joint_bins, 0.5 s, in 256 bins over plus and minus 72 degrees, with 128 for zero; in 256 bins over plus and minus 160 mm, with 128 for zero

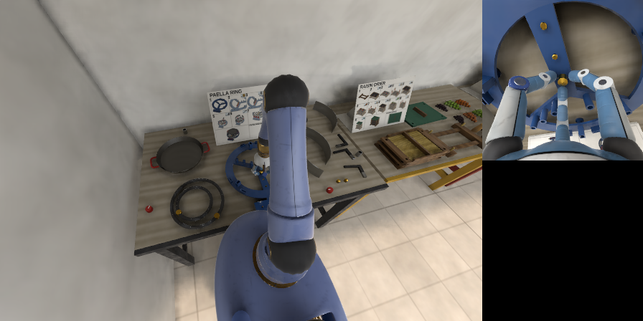R joints 9 42 -5 116 9 23 -64, 458 -91 45, 0 0 -100, 73 69 0, 24, tips 0 -20 146, 17 10 147, -17 10 146. Torso joints 593. Base. Camera 11 132 808, 57 -15 -81, -25 -97 0

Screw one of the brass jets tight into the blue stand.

138 128 140 128 107 128 85 18 128 133 128 122 125 128 133 125 128 128 128 128 128
